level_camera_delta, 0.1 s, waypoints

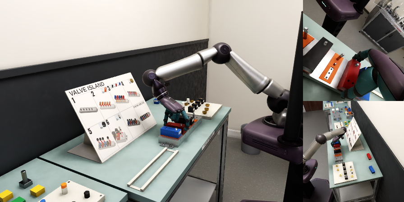R 96 409 958, -1 100 -1, 86 0 -51, 88, tips 15 -3 125, 24 99 126, 6 99 126, -10 43 56, -22 42 51. Base. Camera 472, -1 29 96, 100 3 0

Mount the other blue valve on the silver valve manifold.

R500500500501500499503t500498500i500500500m500501500r500500503l501498503 B501500500
